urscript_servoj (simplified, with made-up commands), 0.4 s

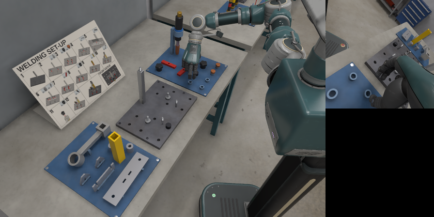R joints 102 106 -117 100 123 -74 -94, 300 -437 78, 0 1 -100, 19 98 1, 41, tips 15 19 124, 23 75 125, 6 75 125, -10 40 66, -21 39 60. Torso joints 686. Base. Camera 399 471 860, 3 -65 -76, -100 -6 1
servoj([1.7796, 1.8499, -2.0373, 1.7492, 2.1404, -1.2998, -1.6337])
rq_move(146)
set_thumb([0.015, 0.019, 0.124])
set_index([0.023, 0.075, 0.125])
set_middle([0.006, 0.075, 0.125])
set_ring([-0.010, 0.040, 0.066])
set_little([-0.021, 0.039, 0.060])
set_torso([0.686])
set_base([0.000, 0.000, 0.0000])

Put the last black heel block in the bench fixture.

servoj([1.7955, 1.8535, -2.1076, 1.5602, 2.1618, -1.3531, -1.8263])
set_middle([0.006, 0.076, 0.125])
set_base([0.000, 0.000, -0.0001])
